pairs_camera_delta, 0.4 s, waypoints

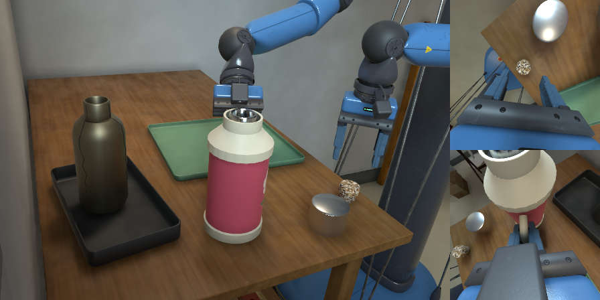R 25 -3 756, 0 95 -30, -100 -2 -8, 18. L 261 11 795, -7 89 46, -95 -20 25, 64. Base. Camera 461, 7 -89 -46

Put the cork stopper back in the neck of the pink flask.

R: position x=+0 y=+1 z=+0 rotation rx=+0.0 ry=-0.2 rz=+0.1 grip=-18 | L: position x=-1 y=+44 z=+27 rotation rx=+0.1 ry=+0.0 rz=+0.0 | base forward=+0 left=+0 turn_left=+0.0
